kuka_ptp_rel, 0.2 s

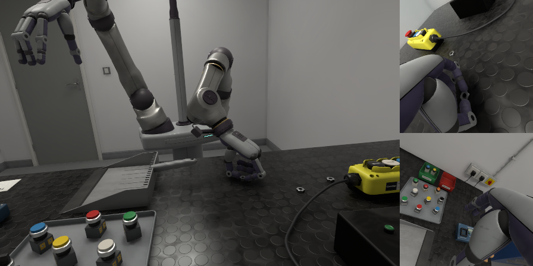R joints -3 10 83 -44 59 43, 514 -430 1154, 0 0 -100, 85 -53 0, 106, tips 16 -12 136, 28 115 137, 6 116 138, -18 116 134. L joints -30 70 73 -68 58 115, 659 -15 793, 0 0 -100, -76 -65 0, 0, tips 17 -35 112, 24 -65 113, 5 -35 94, -11 -29 85. Camera 1174 -301 1112, -91 30 -28, 33 94 -7

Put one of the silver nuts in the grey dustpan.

L: PTP_REL {A1 -0.34, A2 -0.64, A3 -0.31, A4 0.76, A5 0.55, A6 -0.94}
L: GRIP(0.4)
L: SET_thumb({thumb_x 0.1, thumb_y -0.9, thumb_z 0.3})
L: SET_middle({middle_x 0.0, middle_y 0.0, middle_z -1.4})
L: SET_ring({ring_x 0.0, ring_y -0.3, ring_z -1.4})
